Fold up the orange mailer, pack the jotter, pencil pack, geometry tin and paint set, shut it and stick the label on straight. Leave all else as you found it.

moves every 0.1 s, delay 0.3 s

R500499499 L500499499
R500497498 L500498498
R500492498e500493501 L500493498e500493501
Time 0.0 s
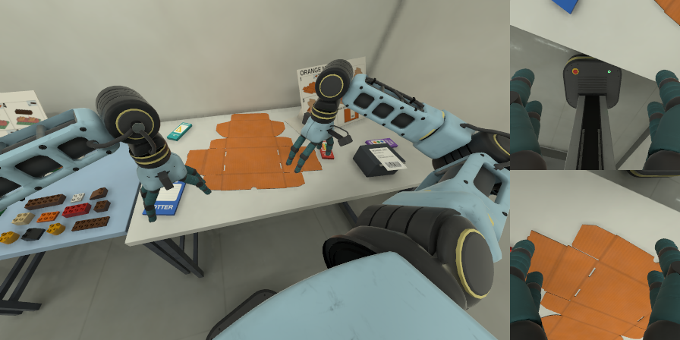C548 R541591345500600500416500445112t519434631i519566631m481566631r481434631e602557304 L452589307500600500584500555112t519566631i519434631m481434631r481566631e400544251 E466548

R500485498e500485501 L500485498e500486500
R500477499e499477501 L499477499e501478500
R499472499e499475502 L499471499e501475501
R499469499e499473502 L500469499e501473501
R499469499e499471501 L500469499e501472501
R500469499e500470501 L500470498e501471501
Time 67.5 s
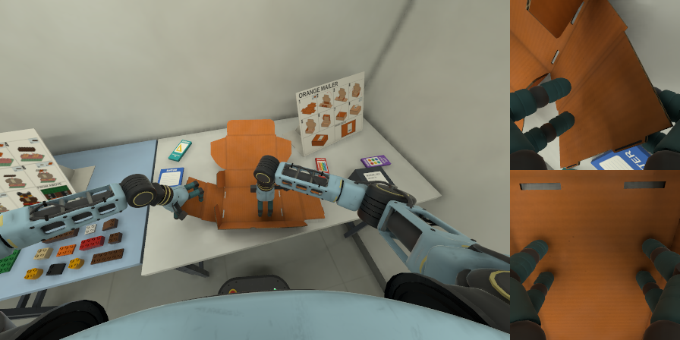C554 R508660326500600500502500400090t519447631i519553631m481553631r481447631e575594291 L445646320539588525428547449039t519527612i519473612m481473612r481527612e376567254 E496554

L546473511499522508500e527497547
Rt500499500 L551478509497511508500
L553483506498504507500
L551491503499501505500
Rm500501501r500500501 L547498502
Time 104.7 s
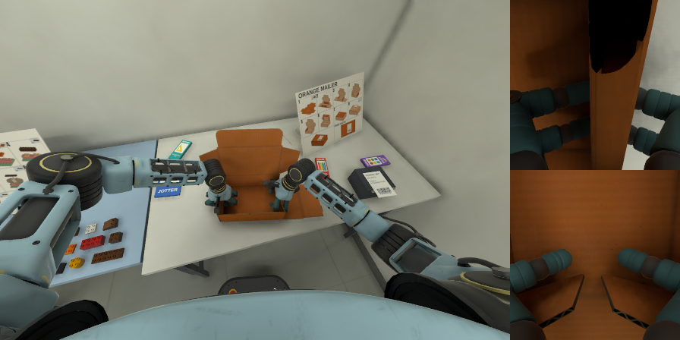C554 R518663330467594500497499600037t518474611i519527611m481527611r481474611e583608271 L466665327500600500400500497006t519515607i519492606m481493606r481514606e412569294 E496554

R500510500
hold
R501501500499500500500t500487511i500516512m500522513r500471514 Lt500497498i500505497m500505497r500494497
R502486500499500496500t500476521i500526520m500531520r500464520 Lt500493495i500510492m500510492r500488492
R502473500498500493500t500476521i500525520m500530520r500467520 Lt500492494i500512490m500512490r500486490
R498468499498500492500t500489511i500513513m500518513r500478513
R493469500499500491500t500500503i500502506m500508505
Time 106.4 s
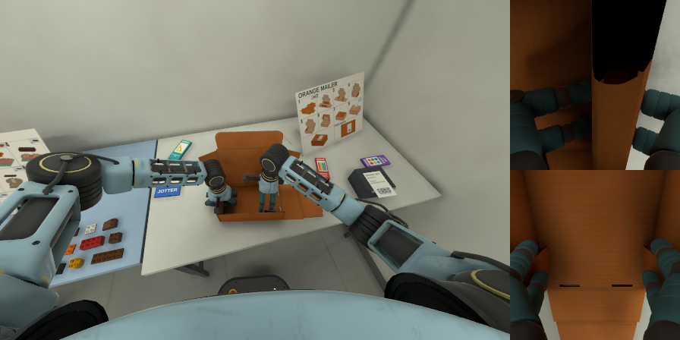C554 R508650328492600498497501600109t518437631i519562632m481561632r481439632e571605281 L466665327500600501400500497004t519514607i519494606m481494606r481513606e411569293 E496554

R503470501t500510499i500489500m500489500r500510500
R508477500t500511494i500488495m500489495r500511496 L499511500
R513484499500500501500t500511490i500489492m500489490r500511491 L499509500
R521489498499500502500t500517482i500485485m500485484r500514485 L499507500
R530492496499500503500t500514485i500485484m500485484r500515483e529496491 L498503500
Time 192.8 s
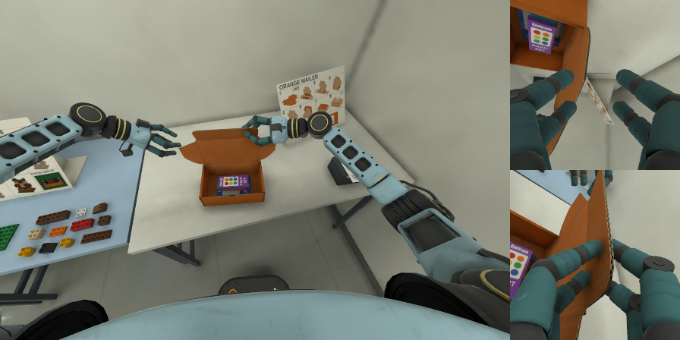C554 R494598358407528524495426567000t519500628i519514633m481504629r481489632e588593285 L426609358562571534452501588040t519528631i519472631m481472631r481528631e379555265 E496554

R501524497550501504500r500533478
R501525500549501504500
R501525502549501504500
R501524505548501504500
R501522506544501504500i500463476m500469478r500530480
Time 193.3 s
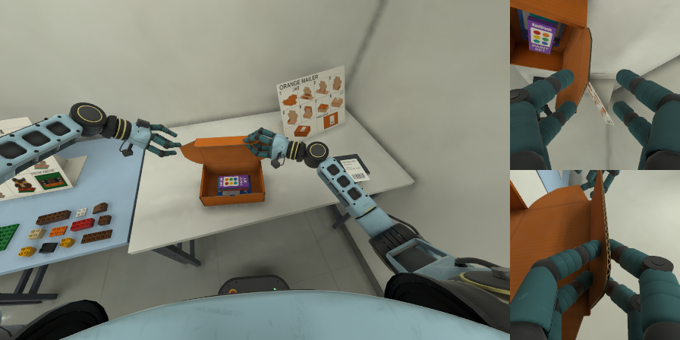C554 R494604355406501534500400504000t519500628i519513632m481505630r481492631e582608270 L426609358562571534452501588040t519528631i519472631m481472631r481528631e380555265 E496554

R501518507536501503500t500513492i500471483m500475484r500523486
R501511504520501502500t500505498i500490496m500491496r500508497
R501504500502501500500t500499500i500501500m500501500r500498500e500499502
R502496496481500498500t500497500i500504500m500502500r500496500
R501489493465500497500t500495499i500505499m500503499r500494500
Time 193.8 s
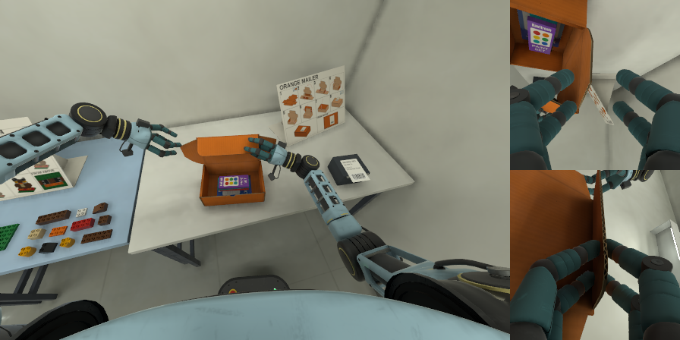C554 R494611357407476527505417445000t519499628i519512632m481507630r481494630e564614268 L426609358562571534452501588040t519528631i519472631m481472631r481528631e380555265 E496554

R501484492455500496500t500481501i500513498m500514499r500484500
R501481493452500496500t500482502i500512498m500516499r500486501
R501480496451500497500t500485503i500510498e549476516
R501480499453500497500t500493501i500505498m500504500
R502484500461500497500i500500499m500499501
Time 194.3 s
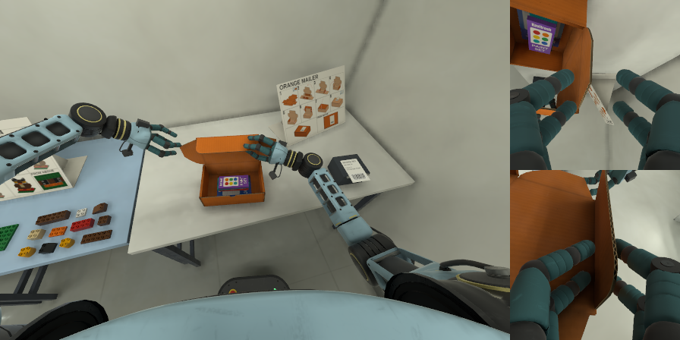C554 R494609356406491533501403476019t519488629i519524632m481517631r481485631e571613266 L426609358562571534452501588040t519528631i519472631m481472631r481528631e380555265 E496554

R505488501472500498500t500496500i500498500m500500501r500496500
R517492501482500499500i500496501
R531495503490500499500t500495500i500499501m500503500r500495500
R542497505497497497500m500503500
R545499507505493494500
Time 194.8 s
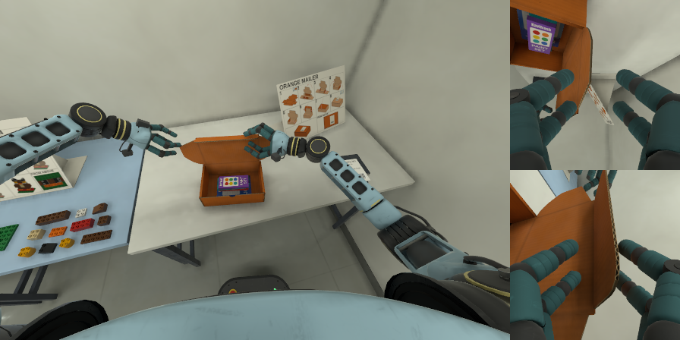C554 R495603356406513533497405531037t519476631i519529630m481525631r481476631e587603273 L426609358562571534452501588040t519528631i519472631m481472631r481528631e379555264 E496554

R536501508517487489500
R525502509528482484500
R516503509535478481500
R512504509537476480500
R511504508538476480500
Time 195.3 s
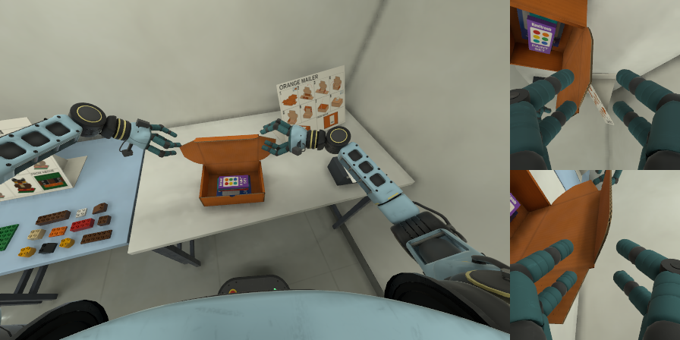C554 R510602358405520526487404526040t519472631i519528631m481528631r481472631e592599274 L426609358562571534452501588040t519528631i519472631m481472631r481528631e379555265 E496554

R511504508538476480500
R511504508538477480500
R511504508538477480500e495480521
R511505508538477480500
R511504508538477480500
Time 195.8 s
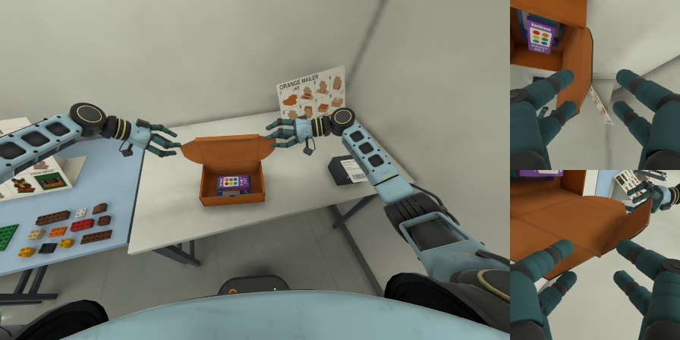C554 R515605362408538509462414467040t519472631i519528631m481528631r481472631e589594283 L426609358562571534452501588040t519528631i519472631m481472631r481528631e379555264 E496554

R511504508538477480500
R511504508538477479500
R511504508538477479500
R510504506536478480500
R507502504526484486500
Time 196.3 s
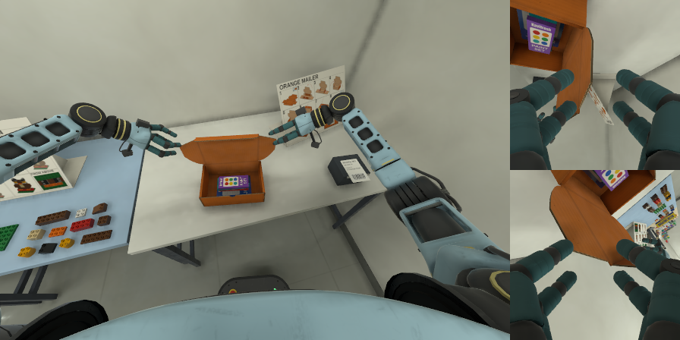C554 R519607365419558507463457418040t519472631i519528631m481528631r481472631e588587289 L426609358562571534452501588040t519528631i519472631m481472631r481528631e379555264 E496554

hold
R502500500
hold
hold
R501500499500500500500
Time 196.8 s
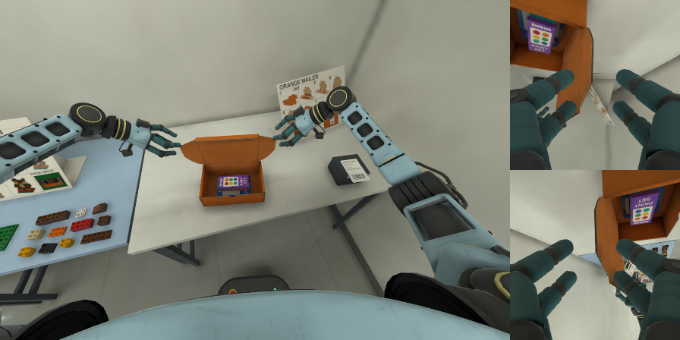C554 R522609368431571514480499402040t519472631i519528631m481528631r481472631e589584290 L426609358562571534452501588040t519528631i519472631m481472631r481528631e379555264 E496554

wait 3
Le501511500
Le501518498
Le502525498
Le503526498
Le504527498
Le506528499
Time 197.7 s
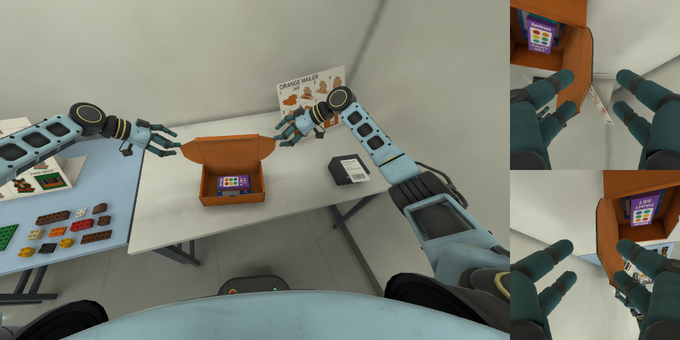C554 R523609368431571514480500402040t519472631i519528631m481528631r481472631e589584290 L426609358562571534452501588040t519528631i519472631m481472631r481528631e379557264 E496554

Le507528499
Le510531500
Le512532501
Le514532502
Le513526502
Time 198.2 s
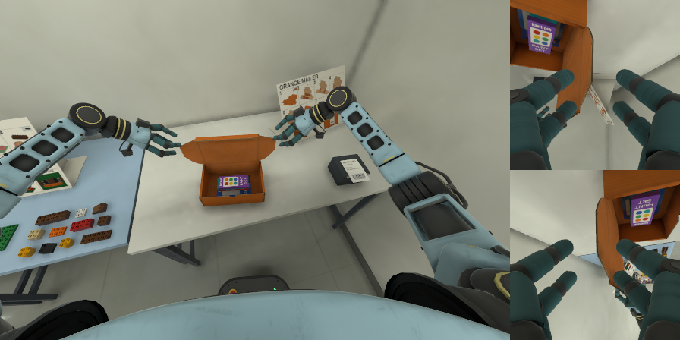C554 R523609368431571514480500402040t519472631i519528631m481528631r481472631e589584290 L426609357562571533452501588040t519528631i519472631m481472631r481528631e381568263 E496554

hold
hold
hold
hold
R499501498t500501500i500499500m500499500r500501500 L503501499501500500500t500499500i500501500m500501500r500499500
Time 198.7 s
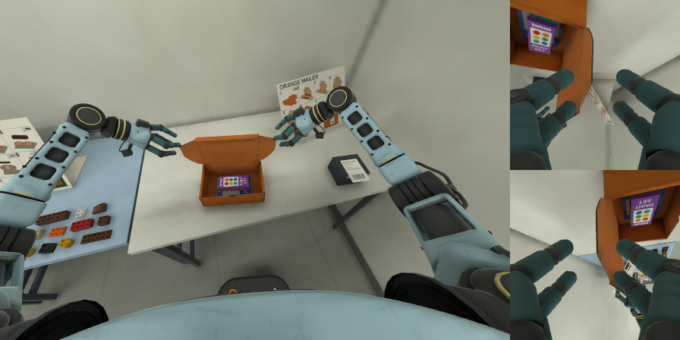C554 R523609368431571514480500402040t519472631i519528631m481528631r481472631e589584290 L426609357562571534452501588040t519528631i519472631m481472631r481528631e385579263 E496554

R490510495502500500500t500510500i500490500m500495500r500505500 L512510499502501500500t500495500i500510500m500505500r500495500
R481520492503499500500 L522521500503501500500
R475526491503499500500t500504500i500495500m500495500r500505500 L527527501503501500500t500495500i500505500m500505500r500495500
R475524493t500503500i500496500m500495500r500505500 L526526501t500495500i500504500m500505500r500495500
R482517495m500495500r500505500 L519517501t500495500m500505500r500495500
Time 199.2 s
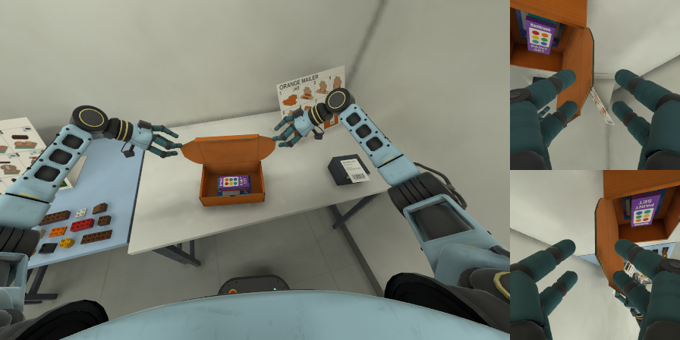C554 R521611368431571514480501402032t519477631i519524631m481526631r481474631e589584290 L428611358562570534452500588033t519525631i519476631m481474631r481526631e385580263 E496554

Ri500495499m500496499r500504499 L511509500t500495500i500505500m500505500r500495500
R497503497t500510497i500484495m500485495r500515495 L505503498t500495500i500505500m500505500r500495500
R500500496t500504500i500495500m500495500r500505500 Lt500495500i500505500m500505500r500495500
R501500496t500499501i500497501 L502499496t500495500i500505500m500505500r500495500
R501500496i500500502m500500502r500500502 L501499496t500495500i500505500m500505500r500495500
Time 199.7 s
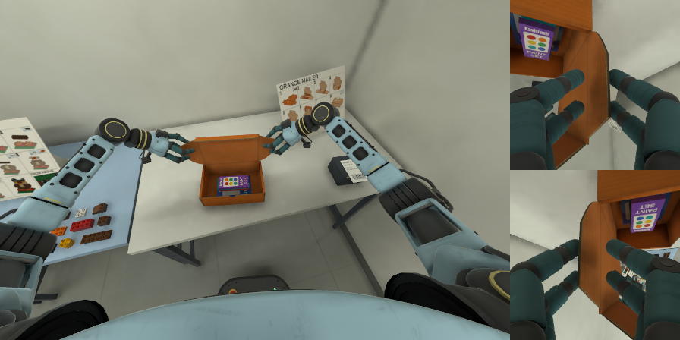C554 R513619366431570515481503402020t519482631i519517631m481519631r481481631e586589289 L436619358562570535453498588019t519518631i519483631m481481631r481519631e388584263 E496554

R500500496i500498501m500498501r500502501 L501499495t500494500i500505500m500505500r500495500
R500499496i500496501m500496501r500504501 L501499495t500499500i500505500m500505500r500495500
R500499495i500496500m500496500r500504500 L502499495i500505500m500505500r500495500
R500499495500502501500i500495500m500495500r500505500 L502499495500499500500t500502499i500505500m500502500r500495500
R499500492500512500500i500495500m500495500r500503500 L504500494499489500500m500499500r500495500
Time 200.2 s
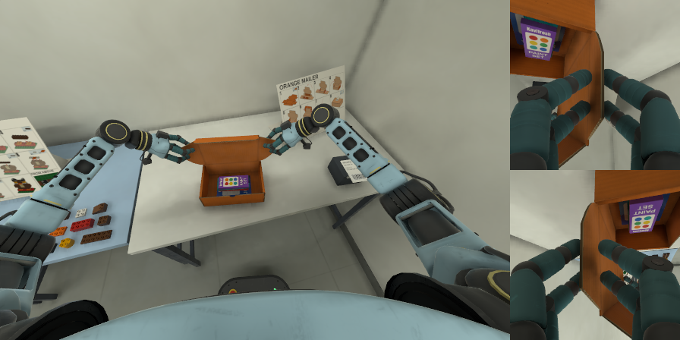C554 R513619365431571515481503402012t519482631i519510631m481512631r481488631e586589288 L436619357562570535453498588004t519511632i519491631m481489631r481511631e388584262 E496554

R497500489499523500500m500495500r500501500 L506500492499479500500t500494498i500505498m500506498r500495498
R495500485499531500500t500506498i500494497m500494497r500508497 L509499489499470500500t500485494i500517490m500520490r500483490
R493499484499535501500t500516494i500482489m500481489r500521489 L512498488499467499500t500477488i500527480m500532479r500473481
R491499485499536502500t500524489i500472480m500471480r500532479 L513498489499466499500t500476487i500530478m500535476r500471479
R489499487499536502500t500523489i500474480m500468477r500533477 L515498491499466498500i500529479m500533477
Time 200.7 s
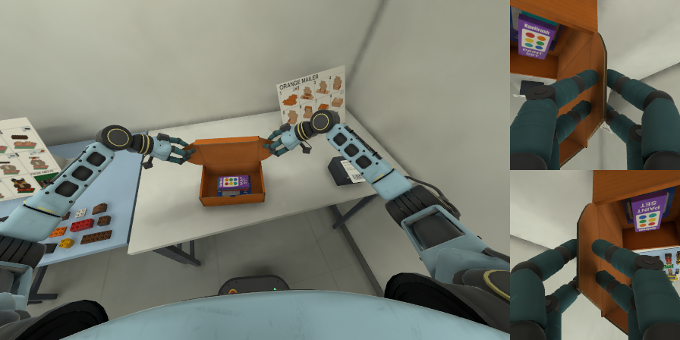C554 R513619362434571525466502406007t519481632i519504631m481507631r481490632e589590285 L437619355556570543441498581000t519512631i519496631m481490631r481506631e386584259 E496554

R487498489499536502500 L515498493500466499500t500478488i500528479m500532478r500470478
R486498490500536501500 L516499494500466499500
R485498491500537501500t500521489 L517499495501466499500
R484498493501537501500 L517499496501465499500
R483498494501537501500 L517498498501465499500
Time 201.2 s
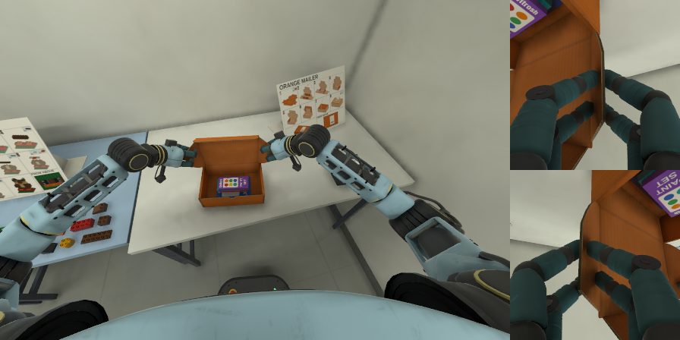C554 R510619358454571553425500434000t519486630i519499628m481505630r481493631e592595279 L441619352531572563410499544000t519510630i519497629m481493630r481506630e383584253 E496554

R483498495501537500500 L517498499501465500500m500529479
R483498496501537500500 L517498500501467500500
R483498496501535500500 L516498500501471500500
R487498497501526500500 L512499498502481500500
R492499495502515500500t499520490m500471479 L508500496504490501500
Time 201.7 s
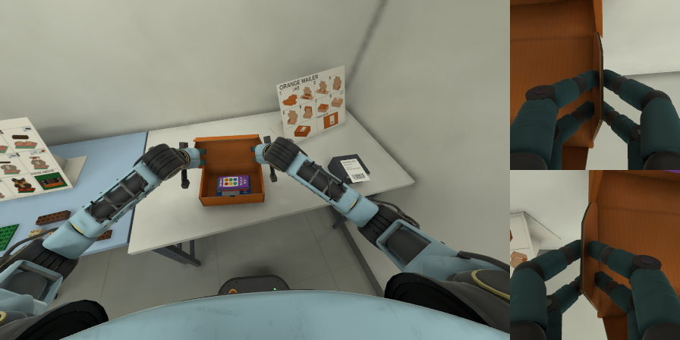C554 R505619356486571569402500481000t519486630i519499628m481505630r481492631e577603280 L446619352498571570400500497000t519510630i519497629m481494630r481507630e394595258 E496554

R497504488510506500500 L505506487513496502500
R500510480520502501500 L504513479523499503500
R502516473529499501500 L504518472530502504500
R503520470534497502500 L503522470533504505500t499479489r500468476
R503525471535495501500r500534476 L503525472534505505500
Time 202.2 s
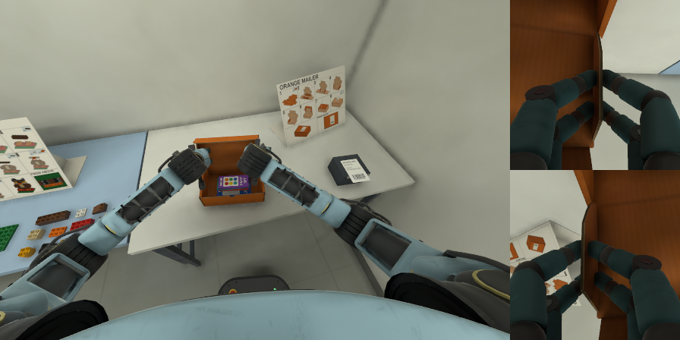C554 R502620354507567574401499510000t518487630i519499628m481505630r481492631e563605281 L449620350481565574403502474000t519509630i519497629m481494630r481507630e403601262 E496554

R503529474536495501500e523508475 L502529475534505506500
R503532477536495500500 L502532478534505506500
R502532479535496500500 L502532480533504506500
R500523485525496500500 L503524485524503504500
R500513490t500519491r500533476 L503514490514502503500
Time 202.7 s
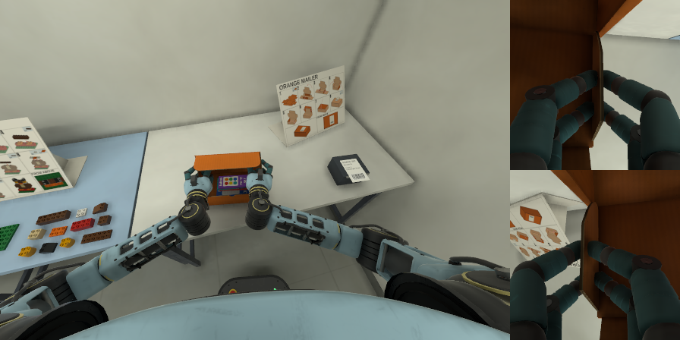C554 R503628345503525597400493505000t518487630i519499628m481505630r481492631e573611270 L449628341482525595402507479000t518509630i519497629m481494630r481506630e397604245 E496554

hold
hold
hold
hold
R500499500500499498500t500510496i500486491m500485491r500519490 L501500499500501502500
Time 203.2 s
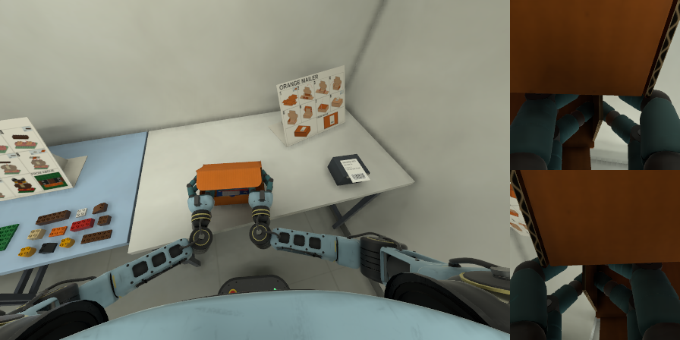C554 R503635340499499600400492499000t519487629i519500628m481504629r481491631e574613265 L449635336485498599402508485000t518509630i519497629m481494630r481507630e401608240 E496554

R501499500501498497500t499500500i500501500m500501500r500501500 L500500499500502503500
R501499500501497496500t500498500i500502500m500502500r500498500 L500500499500503504500
R502499500501497496500t500496500i500504500m500504500r500496500 L500500499499503504500
R502499500500498496500t500489500i500517501m500516500r500488499 L500500499
R503499499500498497500t500487501i500520502m500516501r500487499
R504499493t500492501
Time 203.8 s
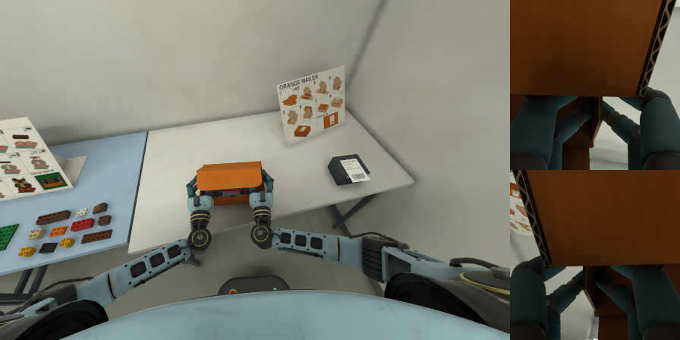C554 R503635340497498600400494497001t518485630i519502629m481506630r481488632e575612266 L449635336487498599401506487000t518509630i519497629m481494630r481507630e400607240 E496554

R506499484t500500501m500507501r500496500
R510499471i500504501 L500500500501500501500t500480489r500467475
R515498464t500503500r500501500
R520498470
R526497484500500500500t500494500i500507500m500507500r500494500
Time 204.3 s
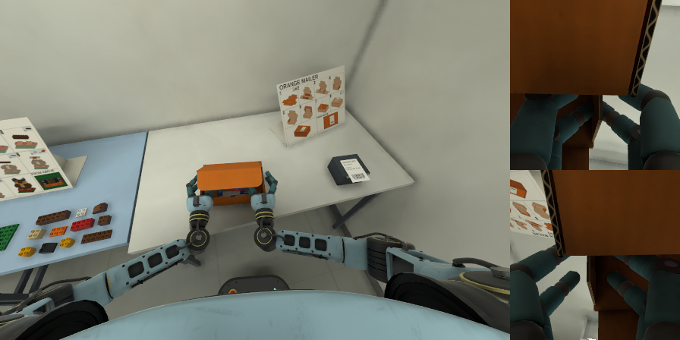C554 R505635338494498600400498494030t518475631i519521630m481521631r481476631e578612265 L449635336488499599401505488000t518509630i519497629m481494630r481507630e399606239 E496554

R535495502497500498500t500487500i500514500m500514500r500488500
R541492516491499496500t500488500i500513500r500488500e539476505
R538486529480498491500e541468513
R530480539470497486500e535464522
R520475541463495483500e525463531
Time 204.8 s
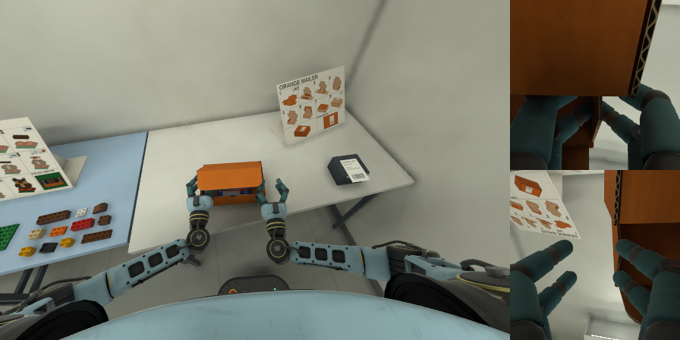C554 R514634330494501600400498494045t518469631i519530631m481530631r481470631e587610260 L449635337488498599401504488000t519509630i519497629m481494630r481507630e399607240 E496554

R511471538460492482500
R504468528463484480500 L500500499t500481490
R499467517468475479500
R496465508472469479500
R494464503474466480500
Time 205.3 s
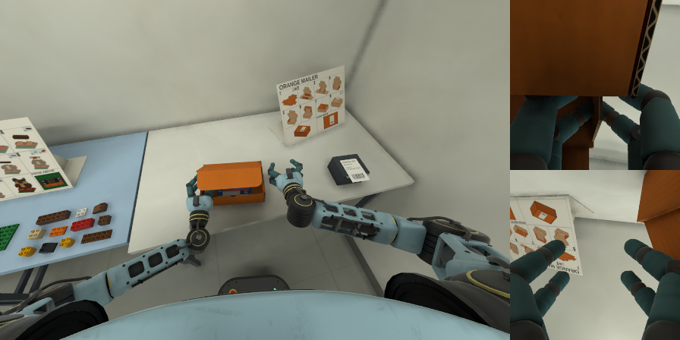C554 R525626346493544589402515485056t518464631i519536631m481536631r481464631e600596269 L449635337488498599401504488000t519509630i519497629m481494630r481507630e399606240 E496554

R491464501475465480500
R487466500475465480500
R479468497476466481500
R470472494478467482500
R456481489481470483500
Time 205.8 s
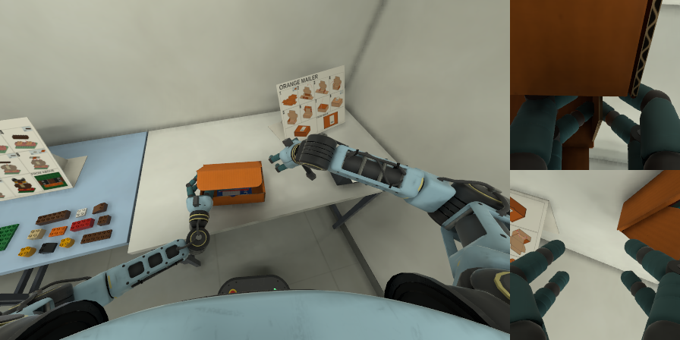C554 R523613349480578559426527439056t518464631i519536631m481536631r481464631e603579282 L449634336488498599401504488000t519509630i519497629m481494630r481507630e399606240 E496554

R444490485484473485500
R435497482486476486500
R432500481488477487500
R431502481488478487500
R432503481489478488500
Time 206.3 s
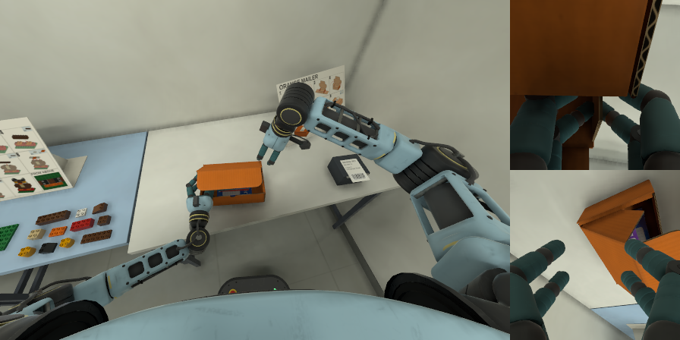C554 R507605345483595526466518408056t518464631i519536631m481536631r481464631e587571298 L449634336488498599401504488000t519509630i519497629m481494630r481507630e399606239 E496554

R434506481489479489500
R438510483490480490500
R451516487494486493500
R464521491
R476526495
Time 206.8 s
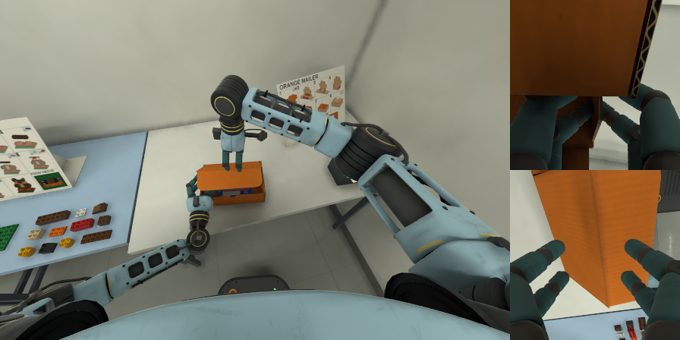C554 R480607337496600504498504400056t518464631i519536631m481536631r481464631e555566306 L449634336488498599401504488000t519509630i519497629m481494630r481507630e399606239 E496554

R483527497 Lt500486493i500523485m500523485r500473482
R490520499 Lt500495498i500508496m500508496r500490495
R495511499 L500500499500501501500t500501500i500499500m500499500r500501500
R499504499 Lt500503500i500497500m500497500r500503500
L500499500500501502500t500505500i500496500m500496500r500505500
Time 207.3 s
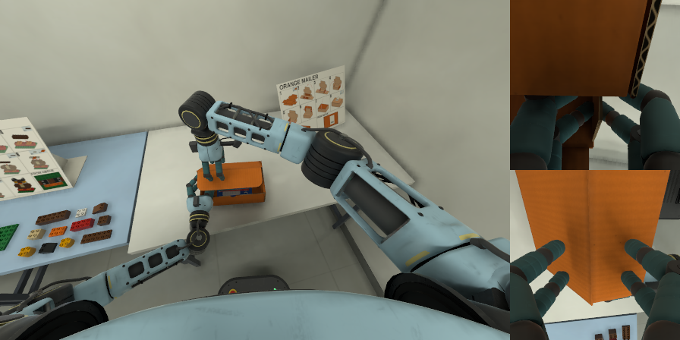C554 R466617334501600500508500400056t518464631i519536631m481536631r481464631e535566303 L449635336488498599401504488000t519509630i519496630m481493630r481507630e399606239 E496554

L500499500t500514500i500483500m500485500r500515500
R501500500500500500500 L500499499t500511501i500481500
L500499493i500486501
L500499485i500494501
L497499471m500499501
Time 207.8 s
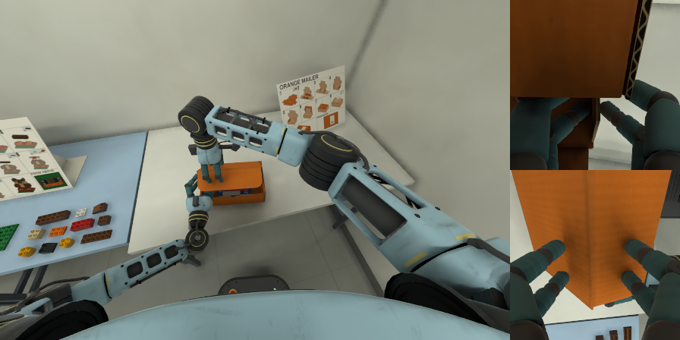C554 R465618334500600500508500400056t518464631i519536631m481536631r481464631e535567302 L449635336489498599401503489016t519519630i519486630m481485631r481516631e398606239 E496554

L494498461
L488498465
Ri500499500 L482497477t500507501i500494500m500493500r500506501e482484491
L470497493500500500500t500519501i500482500m500481500r500518501
L462498505497501499500t500519500i500481500m500481500r500519501
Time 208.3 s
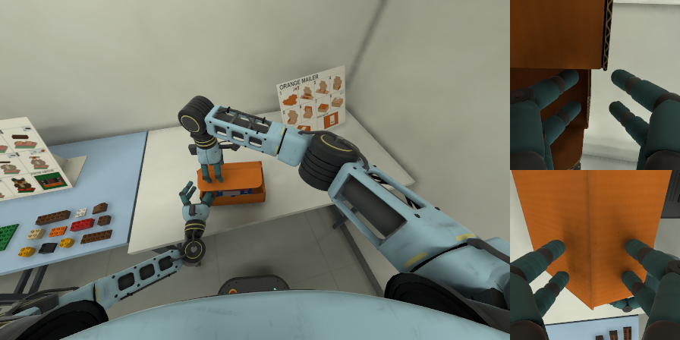C554 R465618334500600500508500400057t518464631i519536631m481536631r481464631e535567302 L447634327490499599401503490031t519523631i519476631m481477631r481523631e396604235 E496554

L464499513490502498500r500515500
L473499517484502496500
L481499521479503495500
L487500523477503494500
L489500525476504493500
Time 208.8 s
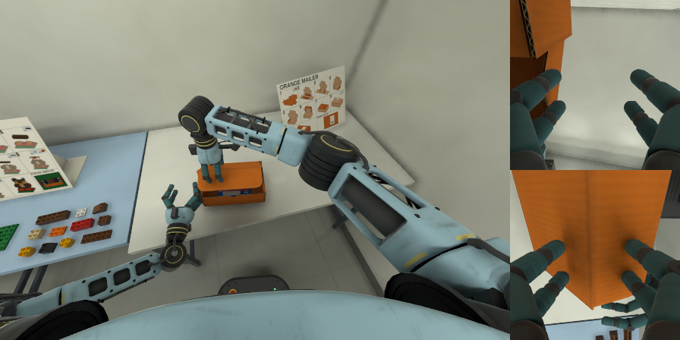C554 R466618334500600500508500400056t518464631i519536631m481536631r481464631e535567302 L435634326491505599400503491067t519542631i519459631m481459632r481541632e387595233 E496554

Rm500499500 L490500525476504493500
L490501525476504493500
L491502526475504493500
L492505529473502489500
L493508532471500484500
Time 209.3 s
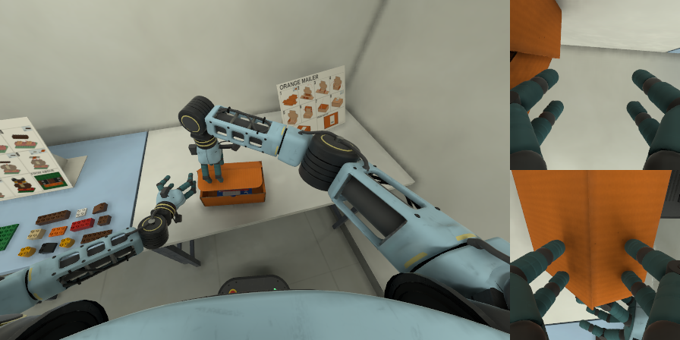C554 R466618334500600500508500400056t518464631i519536631m481536631r481464631e535567302 L429636336497537593401509493070t519543631i519457631m481458631r481543631e380585237 E496554

L495513536468497478500
L497516538466495474500
L499518540465493471500
L500519541465492471500
L501518540466493472500
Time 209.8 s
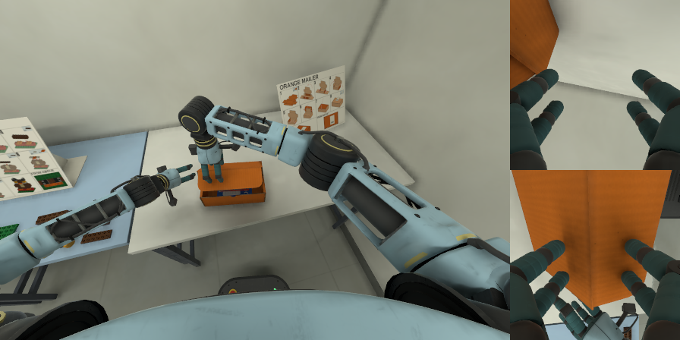C554 R466618334500600500508500400056t518464631i519536631m481536631r481464631e535567302 L425641349508569572404525487070t519543631i519457631m481458631r481543631e379580247 E496554

L501517538468493473500
L503512527476495479500
Rm500499501 L504506514486497487500
hold
hold
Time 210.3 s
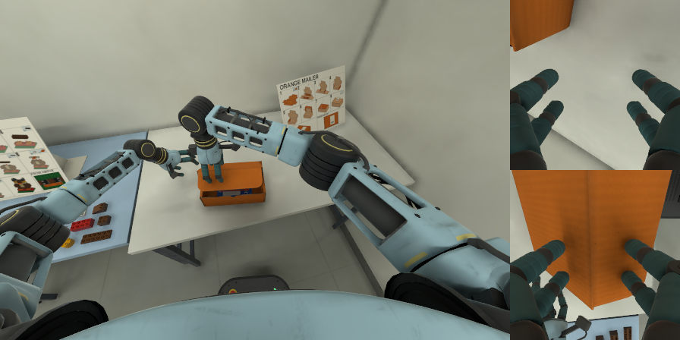C554 R466618334500600500508500400056t518464631i519536631m481536631r481464631e536567302 L425650365534587535421547460070t519543631i519457631m481458631r481543631e392583270 E496554

hold
Rm500499500
hold
hold
R502500499m500499499
hold
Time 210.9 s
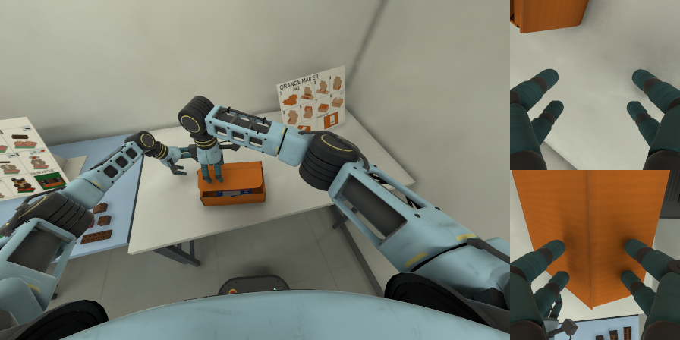C554 R466618334500600500508500400056t518464631i519536631m481536632r481464631e535567302 L426651367540587528426549454070t519543631i519457631m481458631r481543631e400583277 E496554

Rm500500499
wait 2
R501502499 L518502495494499499500
R501503499 L534504492489498499500
R502505499 L540504490487497498500
R502506499i500501500 L534503489489498499500
R502506499 L522502488493499499500
R501507500 L511501488
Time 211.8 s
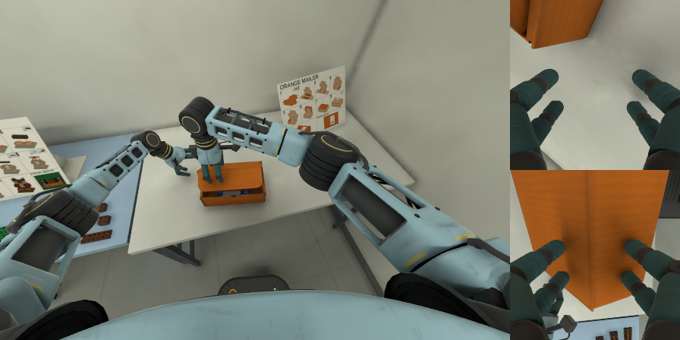C554 R466618334500600500508500400056t518464631i519536631m481536631r481464631e536567302 L432652366541588523427546450070t519543631i519457631m481458631r481543631e402583279 E496554

R500513506502500500500m500501501 L505500490
R500520512504500501500
R500521514
R500518512i500499500
R501516507504500500500m500498500
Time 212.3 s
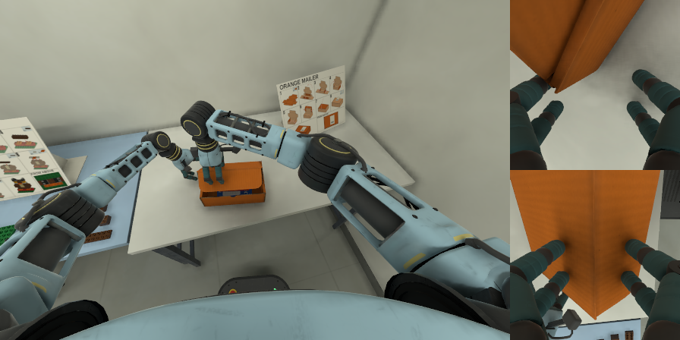C554 R466622335500600501508501400057t518464631i519537631m481536631r481464631e535568302 L438653362541590516428543445070t519543631i519457631m481458631r481543631e404584280 E496554

R501517501509500500500i500496500m500496500
R502520495516500501500
R502522491522500502500t500501500i500497500m500498500r500502500e523513503
R503523487525500503500t500505500i500493500m500493500r500508500e523513503
R503522486524500503500t500508499i500488499m500488499r500513499
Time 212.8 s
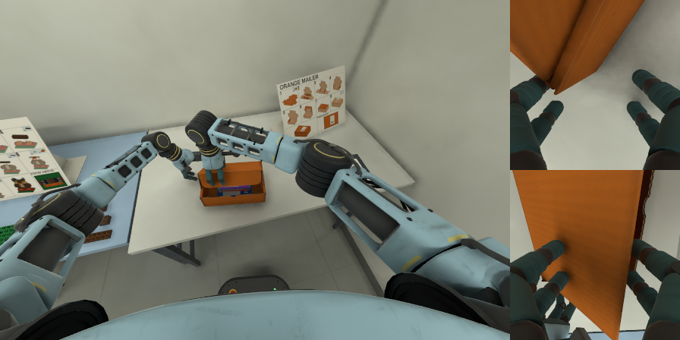C554 R465629339500600507508507401059t518464631i519539631m481539631r481463631e534571301 L439653362541590516428543445071t519543631i519457631m481458631r481543631e404584279 E496554

R502516489517500502500t500506499i500490499m500491499r500509499
Ri500493499
R501503495t500503500i500498500m500498499r500506499
Rt500501500i500500501m500501500r500503500
Ri500502500r500502500
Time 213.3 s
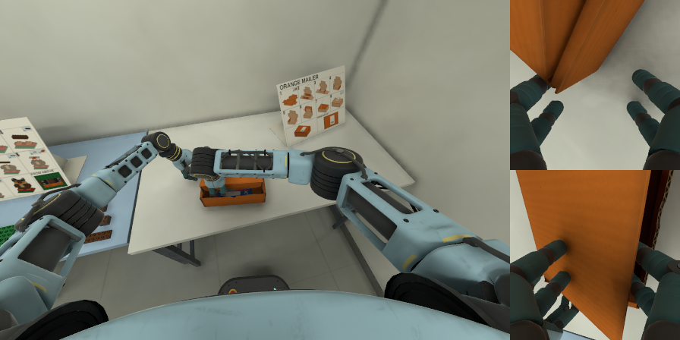C554 R466637336497593537507537408053t518466631i519535631m481535631r481466631e542576301 L438653362541590516428543445071t519543631i519457631m481458631r481543631e403584279 E496554

Rt500501500m500501500r500502500
Rt500501500i500501500m500501500r500502500
Rt500501500r500502500
Rt500502500i500497500m500497500r500504500
Rt500504500i500493500m500493500r500507499 L501498499
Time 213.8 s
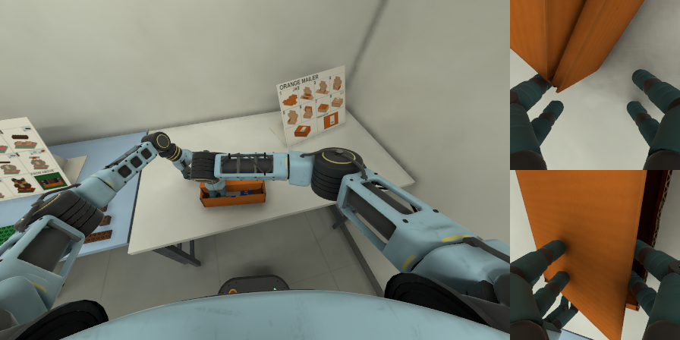C554 R466637335497592538507539408057t518464631i519538631m481538631r481464631e542576301 L438653362541590516428543445071t519543631i519457631m481458631r481543631e403584279 E496554

Rt500506500i500490500m500491500r500510499
hold
Ri500494499m500494499r500508499
Rt500503500i500498500m500498500r500505500
Rt500502500i500500499m500500499r500503500
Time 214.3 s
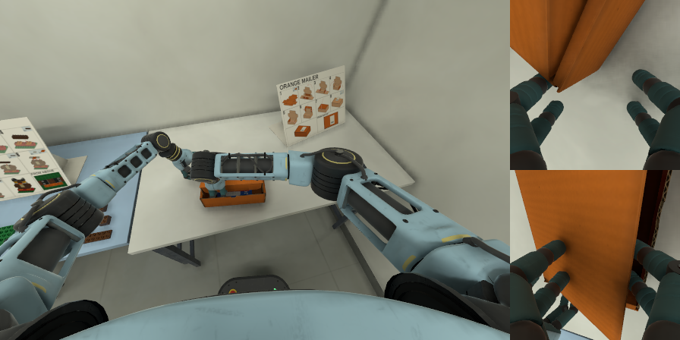C554 R466637335497592538507538408054t518465631i519536631m481536631r481465631e542576301 L438653362541590516428543445071t519543631i519457631m481458631r481543631e403584279 E496554

Rt500501500i500501500m500501500r500502500
Rt500501500i500501500m500501500r500502500
Rt500501500r500502500
Rt500501500r500502500
Rt500503500i500496500m500496500r500504500
